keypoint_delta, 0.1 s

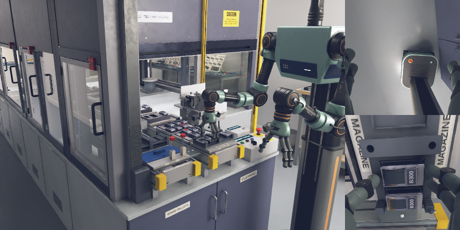R 202 593 1557, 0 100 0, 62 0 -79, 66, tips 0 -42 146, 12 41 147, -12 41 147. L 398 488 1069, -12 99 -5, -40 0 92, 126, tips 0 75 145, 12 -74 147, -12 -74 147. Base. Camera 798, 0 29 96, 100 0 0

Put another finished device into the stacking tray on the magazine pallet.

R498480523497500503502500496t500498500i500502500m500502500 L500500500 B500500500
